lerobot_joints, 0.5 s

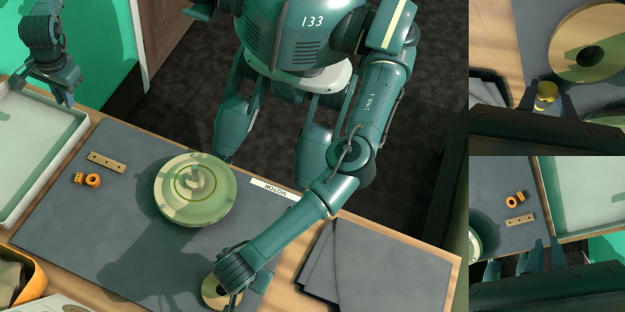R joints 87 78 -76 106 -87 100 -150, 403 -403 185, 0 0 -100, -2 -100 0, 15. L joints 84 5 -109 35 -67 98 -158, 531 129 31, -44 4 -90, -10 -99 0, 32. Torso joints 331. Base. Camera 938 228 1104, -51 -20 -83, -42 91 4
{"right_j1.pos": 87.2, "right_j2.pos": 77.9, "right_j3.pos": -76.3, "right_j4.pos": 106.5, "right_j5.pos": -87.3, "right_j6.pos": 100.4, "right_j7.pos": -150.2, "right_grip.pos": 13, "left_j1.pos": 84.0, "left_j2.pos": 5.5, "left_j3.pos": -109.2, "left_j4.pos": 34.5, "left_j5.pos": -67.1, "left_j6.pos": 98.3, "left_j7.pos": -158.4, "left_grip.pos": 29, "t1.pos": 330.6, "forward.pos": 0.0, "left.pos": 0.0, "turn_left.pos": 0.0}

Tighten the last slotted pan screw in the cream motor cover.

{"right_j1.pos": 87.1, "right_j2.pos": 77.9, "right_j3.pos": -76.3, "right_j4.pos": 106.5, "right_j5.pos": -87.3, "right_j6.pos": 100.4, "right_j7.pos": -150.2, "right_grip.pos": 13, "left_j1.pos": 84.1, "left_j2.pos": 6.4, "left_j3.pos": -109.2, "left_j4.pos": 36.7, "left_j5.pos": -67.4, "left_j6.pos": 96.7, "left_j7.pos": -157.5, "left_grip.pos": 27, "t1.pos": 330.6, "forward.pos": 0.0, "left.pos": 0.0, "turn_left.pos": 0.0}
